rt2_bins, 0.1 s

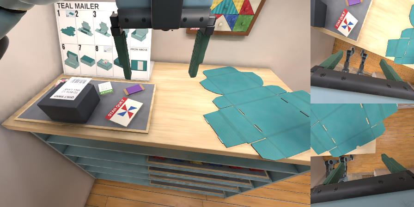R 353 -482 1023, 0 0 -100, 0 -100 0, 110. L 431 -23 1064, 0 0 -100, 0 -100 0, 110. Base. Head -3 46. Camera 232 -3 1182, 70 -4 -72, -5 -100 0

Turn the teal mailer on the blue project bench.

0 128 128 128 128 128 128 0 128 128 128 128 128 128 0 127 123 127 128 128
